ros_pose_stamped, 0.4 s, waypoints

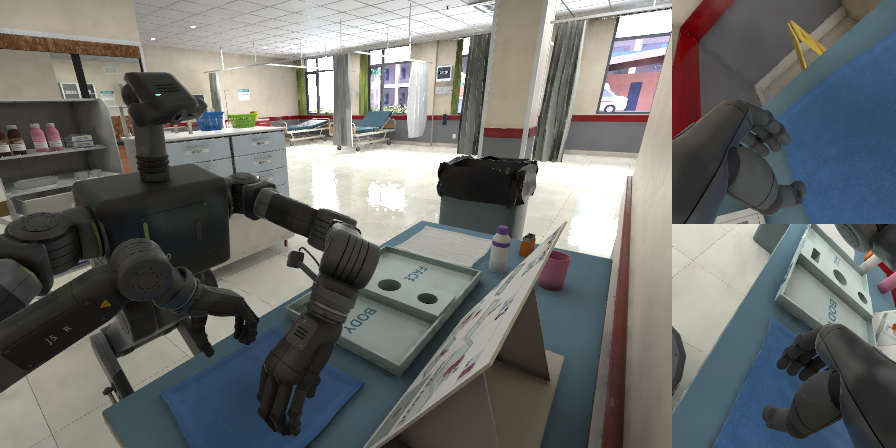R 372 -68 60, 0 0 -100, 8 100 0, 43, tips 15 18 124, 21 76 126, 4 76 125, -12 77 122, -28 78 109. L 571 -83 62, 0 0 -100, 8 100 -1, 44, tips 15 -18 124, 21 -77 125, 4 -76 125, -12 -77 122, -28 -79 109. Base. Camera 862 -322 465, -61 72 -34, 77 64 -3
right_pose: {position: {x: 0.3720, y: -0.0681, z: 0.0600}, orientation: {x: 0.038, y: 0.999, z: 0.000, w: 0.000}}
right_gripper: {position: 0.0431}
right_thumb: {thumb_x: 0.0149, thumb_y: 0.0177, thumb_z: 0.1243}
right_index: {index_x: 0.0209, index_y: 0.0756, index_z: 0.1256}
right_middle: {middle_x: 0.0041, middle_y: 0.0759, middle_z: 0.1251}
right_ring: {ring_x: -0.0124, ring_y: 0.0769, ring_z: 0.1217}
right_little: {little_x: -0.0277, little_y: 0.0785, little_z: 0.1094}
left_pose: {position: {x: 0.5709, y: -0.0827, z: 0.0615}, orientation: {x: -0.040, y: -0.999, z: 0.002, w: 0.002}}
left_gripper: {position: 0.0436}
left_thumb: {thumb_x: 0.0152, thumb_y: -0.0177, thumb_z: 0.1240}
left_index: {index_x: 0.0208, index_y: -0.0765, index_z: 0.1254}
left_middle: {middle_x: 0.0043, middle_y: -0.0760, middle_z: 0.1253}
left_ring: {ring_x: -0.0122, ring_y: -0.0767, ring_z: 0.1216}
left_little: {little_x: -0.0279, little_y: -0.0787, little_z: 0.1091}
base: {forward: 0.0000, left: 0.0000, turn_left: 0.000}

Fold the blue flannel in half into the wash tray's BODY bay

right_pose: {position: {x: 0.3724, y: -0.0673, z: 0.0186}, orientation: {x: 0.038, y: 0.999, z: 0.000, w: -0.001}}
right_gripper: {position: 0.0437}
right_thumb: {thumb_x: 0.0152, thumb_y: 0.0169, thumb_z: 0.1245}
right_index: {index_x: 0.0209, index_y: 0.0758, index_z: 0.1256}
right_middle: {middle_x: 0.0041, middle_y: 0.0764, middle_z: 0.1248}
right_ring: {ring_x: -0.0124, ring_y: 0.0765, ring_z: 0.1217}
right_little: {little_x: -0.0275, little_y: 0.0785, little_z: 0.1094}
left_pose: {position: {x: 0.5703, y: -0.0812, z: 0.0179}, orientation: {x: -0.036, y: -0.999, z: -0.002, w: 0.000}}
left_gripper: {position: 0.0438}
left_thumb: {thumb_x: 0.0154, thumb_y: -0.0176, thumb_z: 0.1239}
left_index: {index_x: 0.0208, index_y: -0.0758, index_z: 0.1253}
left_middle: {middle_x: 0.0043, middle_y: -0.0761, middle_z: 0.1248}
left_ring: {ring_x: -0.0122, ring_y: -0.0766, ring_z: 0.1215}
left_little: {little_x: -0.0279, little_y: -0.0793, little_z: 0.1090}
base: {forward: -0.0001, left: -0.0001, turn_left: 0.000}
